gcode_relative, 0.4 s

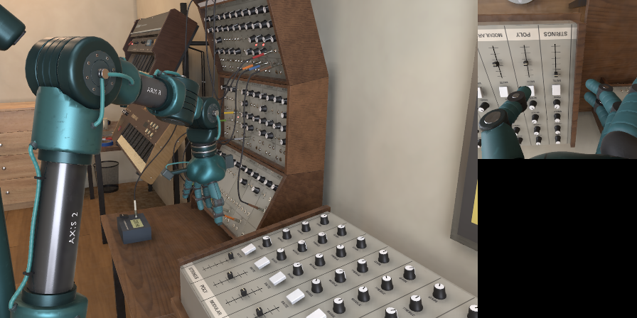R 398 290 316, 10 4 -99, -1 100 3, 79, tips 0 -48 145, 35 103 129, 12 48 147, -12 49 147, -35 103 129. Camera 68 -643 708, 39 89 -26, 92 -40 0

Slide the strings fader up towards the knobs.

G91 G1 X0.0 Y0.0 Z0.0 A0.0 B0.0 C0.0 S115.4
M100 (thumb) 0.0 -13.3 0.3
M100 (middle) 0.0 14.8 0.3
M100 (ring) 0.0 13.6 0.3
